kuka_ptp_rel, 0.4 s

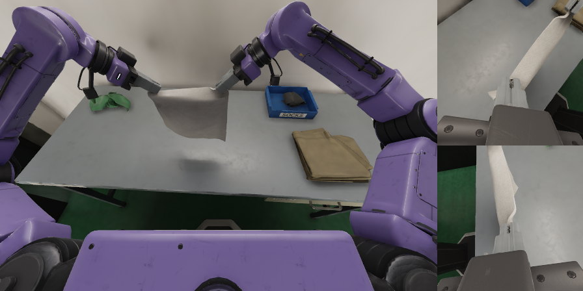R joints 103 38 98 91 -31 -82 -12, 518 -8 1169, 0 70 -72, 100 0 0, 3. L joints 86 64 123 108 -44 -96 16, 514 197 1173, 33 -55 -77, -86 -51 0, 4. Torso joints 751. Base. Head 0 57. Camera 120 0 1453, 54 0 -84, 0 -100 0

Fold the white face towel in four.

R: PTP_REL {A1 -0.54, A2 1.71, A3 0.41, A4 1.65, A5 0.29, A6 0.79, A7 -0.58}
R: GRIP(1.7)
L: PTP_REL {A1 3.29, A2 3.24, A3 -2.85, A4 7.75, A5 -10.18, A6 3.51, A7 18.26}
L: GRIP(0.0)
